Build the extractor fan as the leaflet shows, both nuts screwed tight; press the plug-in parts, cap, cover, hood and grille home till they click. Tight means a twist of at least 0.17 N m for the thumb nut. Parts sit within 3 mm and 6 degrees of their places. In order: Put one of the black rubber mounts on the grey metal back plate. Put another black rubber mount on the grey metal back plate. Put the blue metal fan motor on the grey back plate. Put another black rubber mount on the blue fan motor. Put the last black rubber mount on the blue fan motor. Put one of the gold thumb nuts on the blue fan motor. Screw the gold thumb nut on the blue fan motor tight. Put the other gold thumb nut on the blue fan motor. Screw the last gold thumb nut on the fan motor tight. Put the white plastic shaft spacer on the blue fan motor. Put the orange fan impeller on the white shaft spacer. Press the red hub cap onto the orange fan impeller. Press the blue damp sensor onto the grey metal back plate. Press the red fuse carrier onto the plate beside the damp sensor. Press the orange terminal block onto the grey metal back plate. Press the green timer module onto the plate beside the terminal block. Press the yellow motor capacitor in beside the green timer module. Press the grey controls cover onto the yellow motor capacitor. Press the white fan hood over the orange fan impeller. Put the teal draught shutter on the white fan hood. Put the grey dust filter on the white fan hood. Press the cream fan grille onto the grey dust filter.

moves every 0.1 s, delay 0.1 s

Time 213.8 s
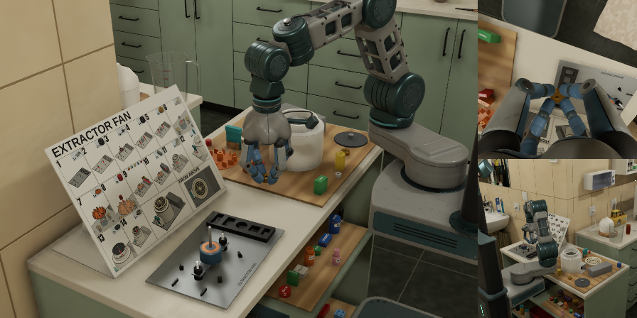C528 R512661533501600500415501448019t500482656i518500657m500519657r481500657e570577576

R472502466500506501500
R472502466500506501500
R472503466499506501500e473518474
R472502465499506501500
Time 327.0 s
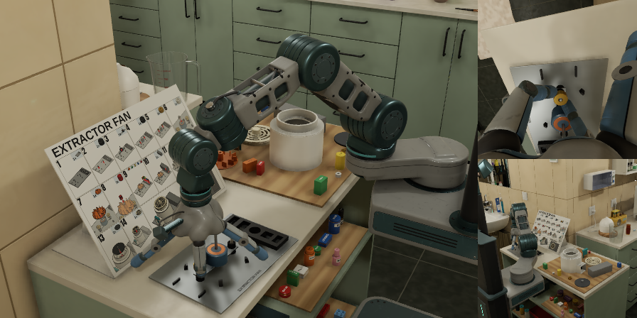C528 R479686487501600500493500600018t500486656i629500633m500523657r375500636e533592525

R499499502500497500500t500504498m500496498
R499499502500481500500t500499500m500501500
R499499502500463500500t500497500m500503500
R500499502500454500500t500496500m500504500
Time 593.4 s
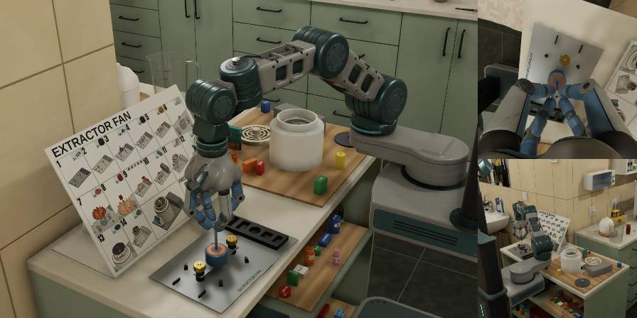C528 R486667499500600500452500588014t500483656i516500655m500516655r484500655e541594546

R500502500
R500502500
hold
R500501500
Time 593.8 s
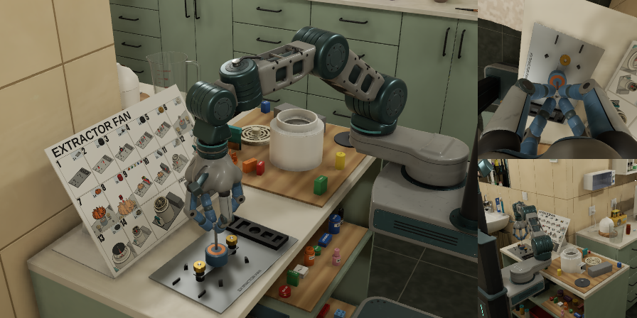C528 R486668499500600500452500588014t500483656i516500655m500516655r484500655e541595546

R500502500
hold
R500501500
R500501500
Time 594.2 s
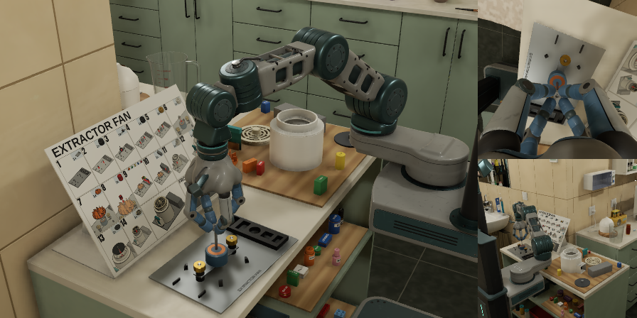C528 R486668499500600500452500588014t500483656i516500655m500516655r484500655e541595546

R500502500e500505500
R500502500
R500502500
hold
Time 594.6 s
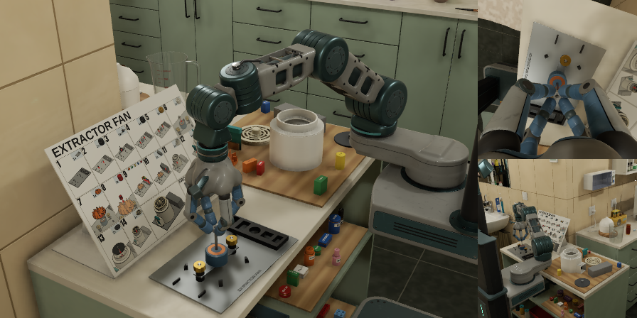C528 R486669499500600500452500588014t500483656i516500655m500516655r484500655e541596546

R500502500
R500502500
hold
hold
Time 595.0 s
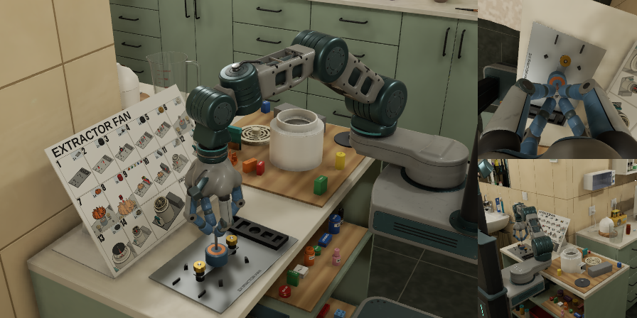C528 R486670499500600500452500588014t500483656i516500655m500516655r484500655e541596546

hold
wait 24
R500502500
R500504500
R500506500
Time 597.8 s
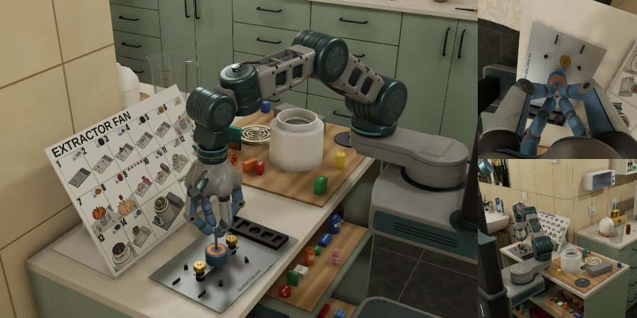C528 R486670499500600500452500588014t500483656i516500655m500516655r484500655e541596546

R501506500
R501506500
R500505500
R500505500
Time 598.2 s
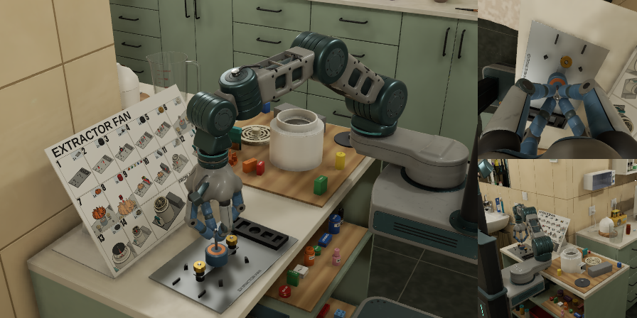C528 R487673499500600500452500588014t500483656i516500655m500516655r484500655e541597546

R500505500
R500505500
R500505500
R500505500
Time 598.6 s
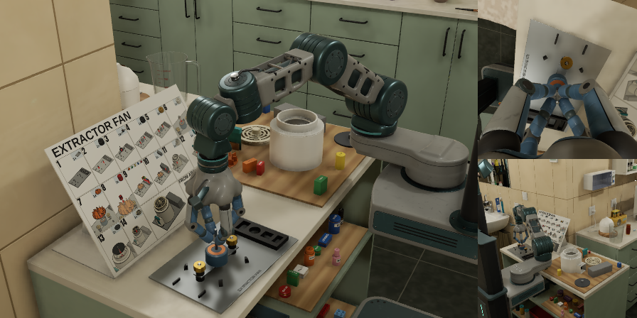C528 R486675499500600500452500588014t500483656i516500655m500516655r484500655e540598546

R500505500
R500505500
R500505500
R500504500
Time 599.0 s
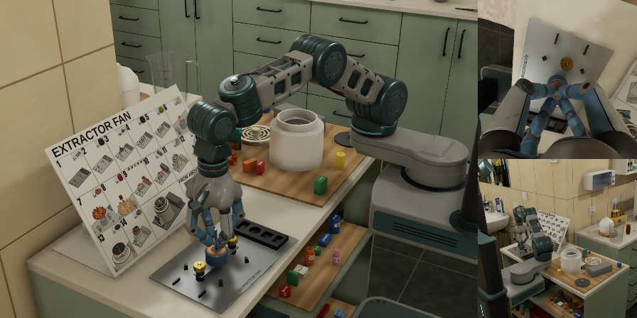C528 R486677499500600500452500588015t500483656i516500655m500516655r484500655e540598545

R500503500
R500502500
hold
R500501500
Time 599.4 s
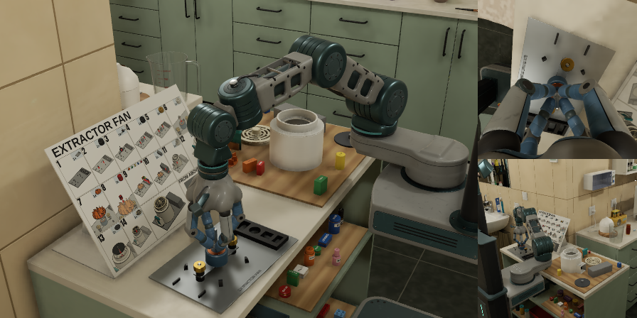C528 R486679499500600500452500588015t500483656i516500655m500516655r484500655e540599545

R500502500
R500502500
R500502500
hold
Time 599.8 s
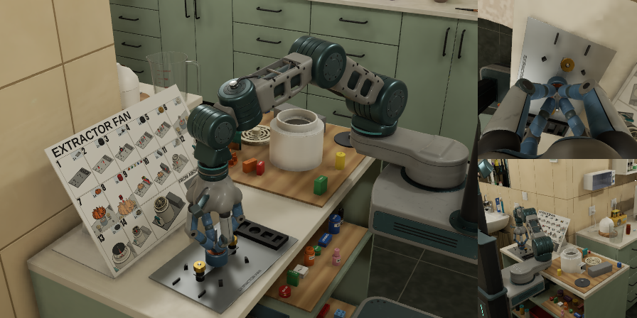C528 R486679499500600500452500588015t500483656i516500655m500516655r484500655e540599545

R500501500
hold
hold
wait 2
Rt500498501i503500501m500503501r498500501
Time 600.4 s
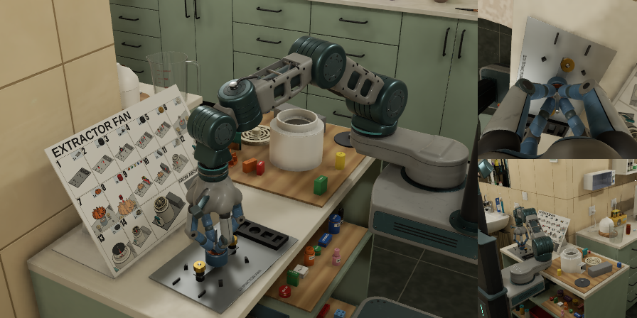C528 R486680499500600500452500588015t500483656i516500655m500516655r484500655e540599545

Rt500494502i507500502m500506502r494500502
Rt500493501i509500502m500508502r492500502
Rt500495501
hold
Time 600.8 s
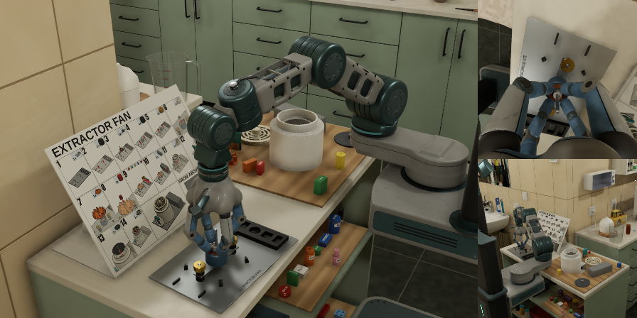C528 R486680499500600500452500588027t500477657i522500657m500522657r478500657e540599545

hold
hold
R500497501
R500493501
R500491500
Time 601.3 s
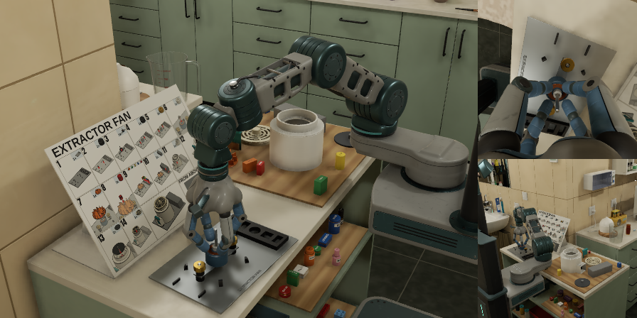C528 R486679499500600500452500588030t500476658i525500657m500525657r475500657e540599545

R500489500
R500483500
R500476500
R501473499
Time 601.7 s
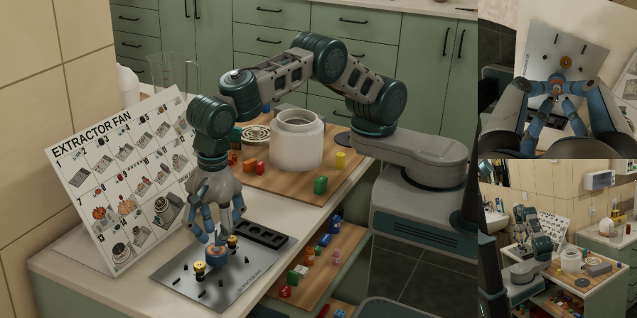C528 R486673499500600500452500588030t500476658i525500657m500525657r475500657e540597546

R500475499
R500484500
hold
hold
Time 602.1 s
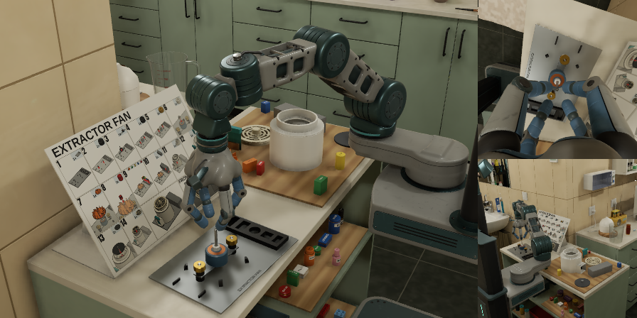C528 R486664499500600500452500588030t500476658i525500657m500525657r475500657e541594546

hold
hold
R507497514500497500500
R514493527500495499500
R518491534500494500500
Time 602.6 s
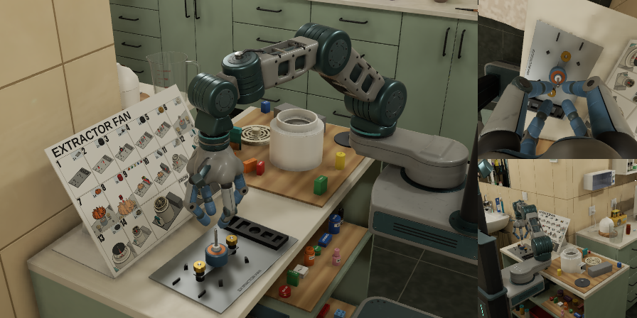C528 R488664503500600500450500586030t500476658i525500657m500525657r475500657e542593548

R518492534500493500500e522488529
R520495537500491499500
R521497542500489499500
R521498544500489499500
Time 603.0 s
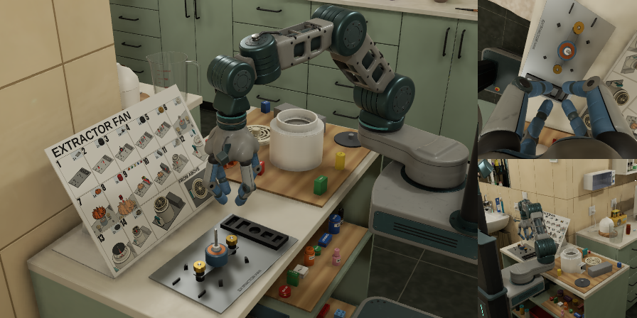C528 R497661518500600500440500580030t500476658i525500657m500525657r475500657e552587560

R521498545500489499500
R522498546500489499500
R522498546501489500500
R522498545501489500500
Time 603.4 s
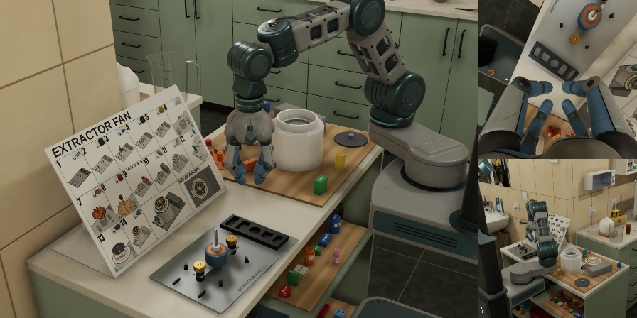C528 R506660538500600500427500569030t500476658i525500657m500525657r475500657e564580574

R522498545500489499500
R522499545500489499500
R520499546501489499500
R507500548501490499500
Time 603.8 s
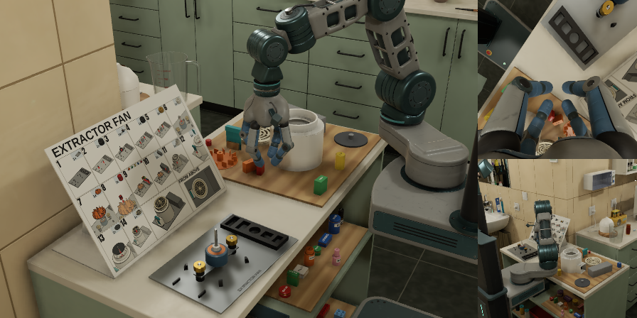C528 R515660557500600500417500555030t500476658i525500657m500525657r475500657e577575585

R492502551500490499500
R485503552500489499500
R484502552501489500500
R485502553501489500500
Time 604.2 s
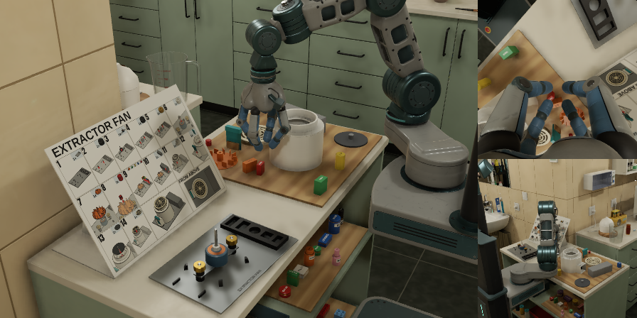C528 R513660579501600500409501541030t500476658i525500657m500525657r475500657e580574592

R483502552500490500500
R479505542500492500500e484512513
R475508530501493501500
R473510524501494501500
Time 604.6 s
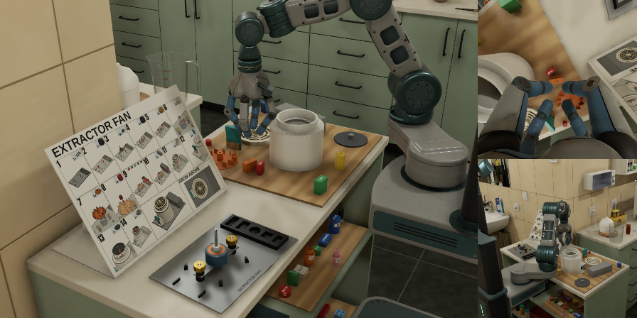C528 R505662599501600499404501528030t500476658i525500657m500525657r475500657e575578599

R472510523501494501500
R473510524501494500500
R474510523500494500500
R480514517
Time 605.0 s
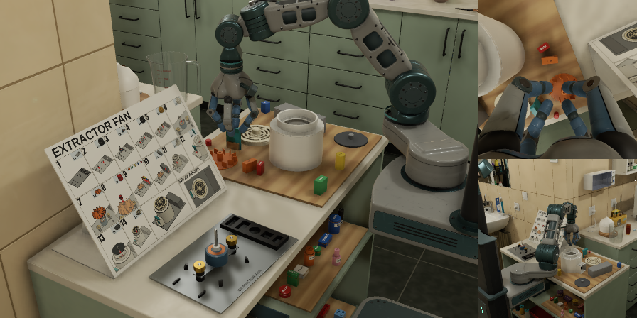C528 R493666610501600500402501519030t500476658i525500657m500525657r475500657e564584602

R487517511
R491518507501500501500
R492517506
R495510504
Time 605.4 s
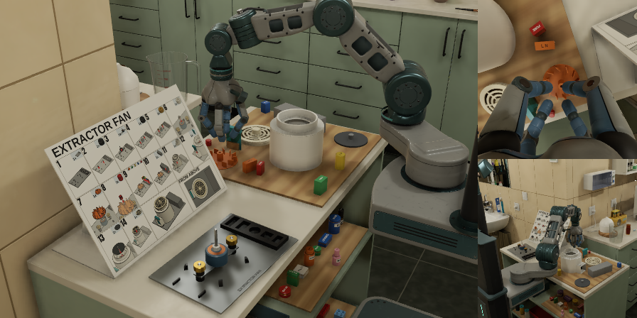C528 R487673614501600500401501517030t500476658i525500657m500525657r475500657e556589604

R498503501
R500500500
hold
hold
R499505499t500503499i497500499m500497499r503500499
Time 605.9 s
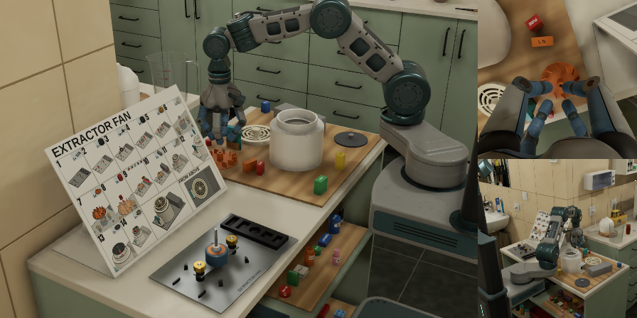C528 R486675615501600500401501517030t500476658i525500657m500525657r475500657e555590605

R498511498t500507497i490500496m500490496r510500496
R497514498t500503499i496500499m500496499r504500499e497508501
R497513498t500506497i491500496m500491496r509500496
R498512499t500499501i501500501m500501501r500500501
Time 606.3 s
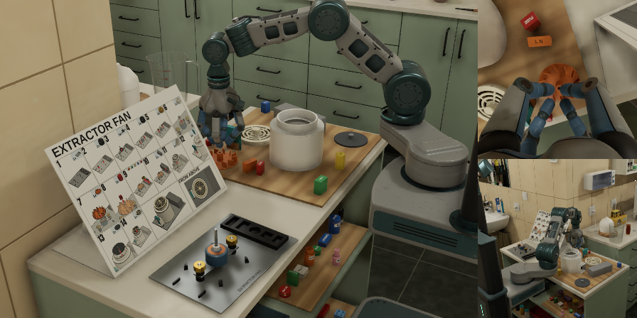C528 R485679614501600500401501517019t500480656i519500655m500519655r481500655e553592605

R499511499t500503499i495500498m500495498r506500498
Rt500495502i505500503m500505503r495500503
R501501500t500497502i505500503m500505503r494500503
hold
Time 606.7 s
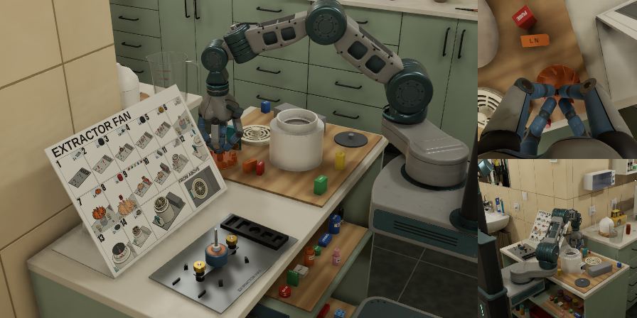C528 R485683614501600500401501517016t500481656i516500655m500516655r484500655e552594605

Rt500499501i503500501m500503501r497500501
R500500500
R500502500
R500504500
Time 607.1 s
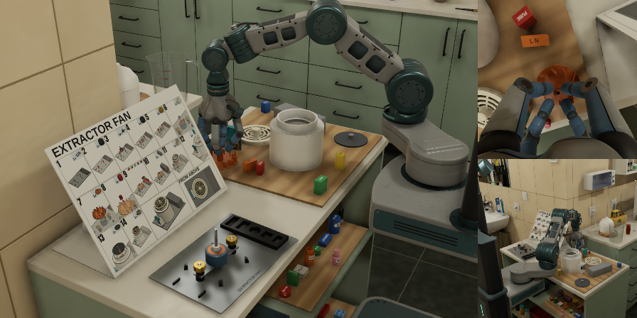C528 R485683614500600500401500517025t500478658i522500657m500522657r478500657e552594605

R500505500
R500505500
R500505500
R500505500
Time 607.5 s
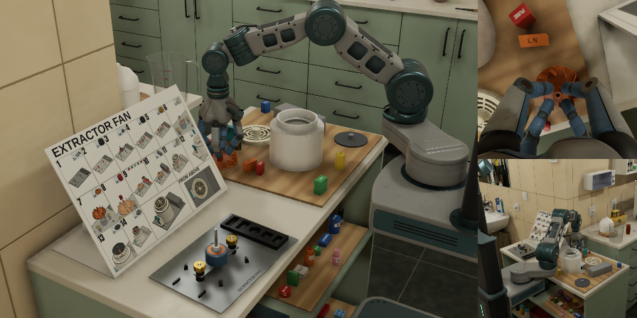C528 R485685614501600500401500517025t500478658i522500657m500522657r478500657e552595605

R500505500
R500504500
R500504500
R500504500
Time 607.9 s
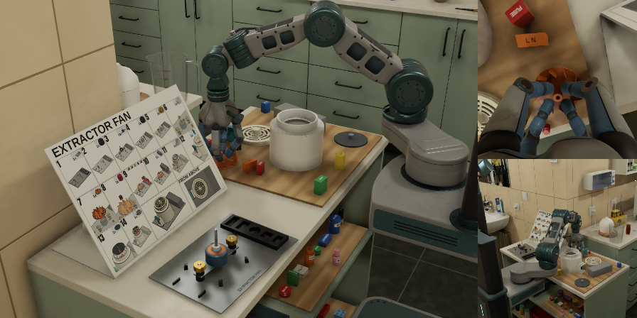C528 R485687614501600500401500517025t500478658i522500657m500522657r478500657e551595605

R500503500
hold
hold
R500500500t500505500i495500500m500495500r505500500
hold
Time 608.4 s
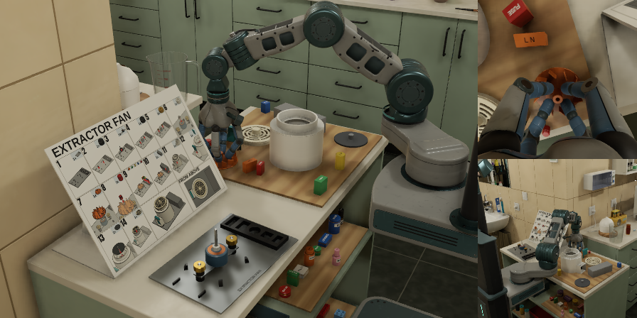C528 R485688614500600500401500517025t500478658i522500657m500522657r478500657e551596605

Rt500506500i495500500m500495500r505500500
Rt500506500i495500500m500495500r505500500
Rt500501500i495500500m500499500r501500500
Rt500505497i493500496m500492496r508500496
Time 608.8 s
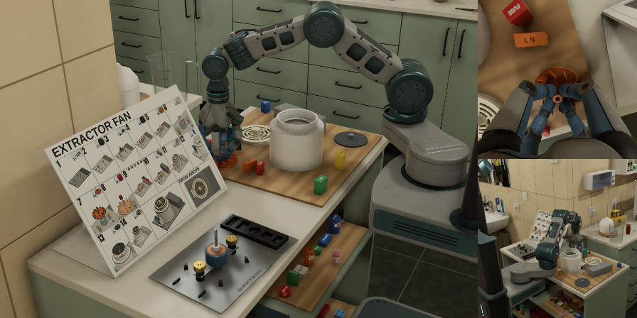C528 R485688614500600500401500517015t500484659i517500658m500518658r483500658e551596605

Rt500510494i485500491m500484491r516500491
hold
hold
Ri487500493
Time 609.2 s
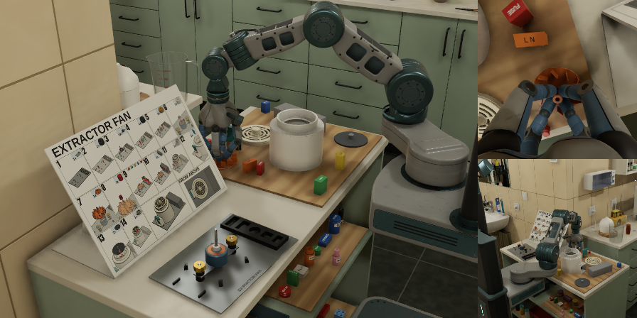C528 R485688614500600500401500517012t500485657i516500657m500516657r484500657e551596605

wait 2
R500496500
R500493500
R500492500t500510495i486500493m500484492r515500492
R500490500i485500492m500484491r516500491
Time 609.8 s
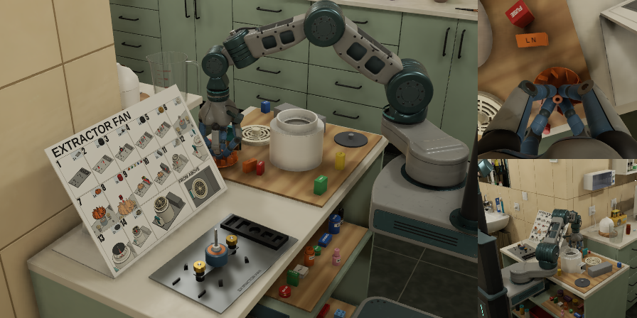C528 R485687614501600500401500517012t500485657i516500657m500516657r484500657e551595605

R500482500
R500474500m500483491r517500491
R500471500t500511494i484500491
R501472500m500483490
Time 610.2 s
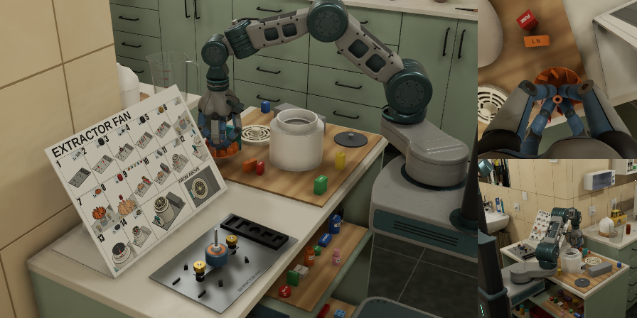C528 R485678614500600500401500517012t500485657i516500657m500516657r484500657e553592605

R505473496500500500500i483500490m500481489r518500489
R509473492t500512494i482500490r519500489
R512474490
R514475489t500512493m500480489e517490496
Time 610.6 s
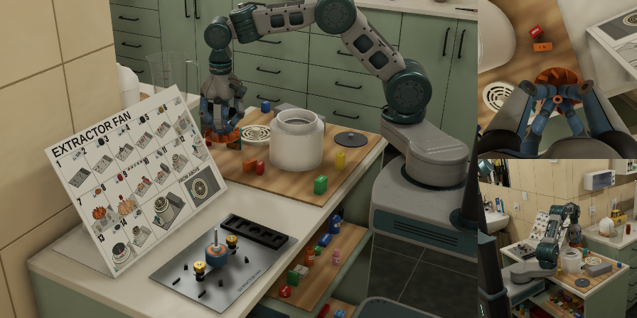C528 R487666612500600500401500517012t500485657i515500657m500516657r485500657e557587603

R524481480500504500500i481500489
R534487470500508500500m500480488r520500488
R539489465499509500500
R538490465499509499500
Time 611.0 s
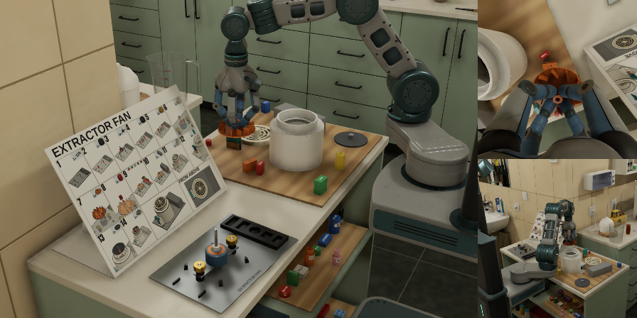C528 R499659602499600501403499524012t500485656i515500657m500516657r485500657e568581600

R528494464499509499500
R518498462500509499500
R513500461500509499500
R512500461499509499500
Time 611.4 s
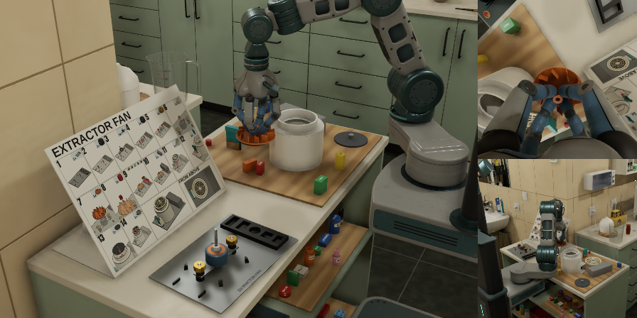C528 R510657586500600501407499537012t500485656i515500657m500516657r485500657e579575596

R512500462499510500500
R512500462500509500500
R513500462500509499500
R511500462499509499500
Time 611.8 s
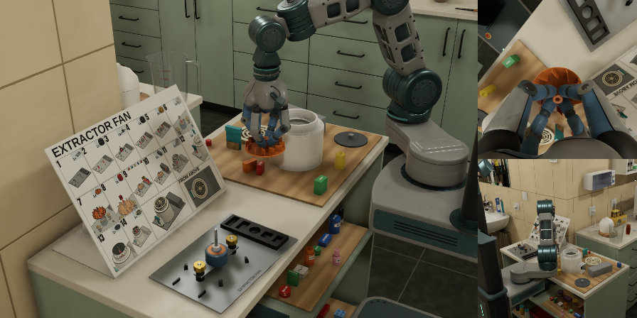C528 R515657570500600501413499550012t500485656i515500657m500516657r485500657e582573591

R498501459499510500500e490506486
R486502456500511500500
R479503454500511500500
R478503454499511500500
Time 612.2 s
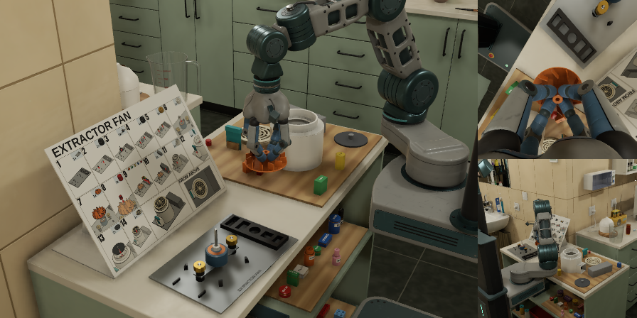C528 R513657551500600501422500563012t500485656i515500657m500516657r485500657e577575584

R479503454499511500500
R479502454500511501500
R478502453500511501500
R478502453499511501500
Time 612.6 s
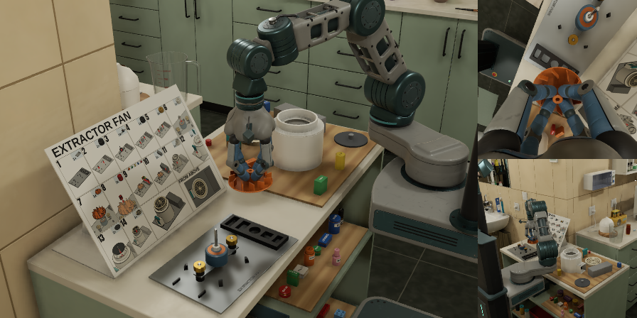C528 R504658531500600501434500575012t500485656i515500657m500516657r485500657e564580573

R479502454499511500500
R479502456500510500500e473518468
R482503465500507501500
R486505475500505501500
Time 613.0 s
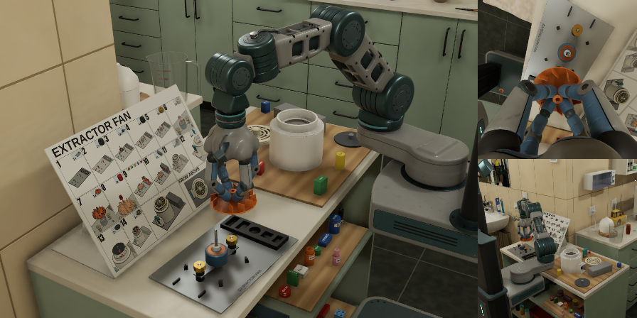C528 R495659512501600501446500584012t500485656i515500657m500516657r485500657e551587559

R488505481499503501500
R487504481499503501500
R487504481500503501500
R489504482500502500500
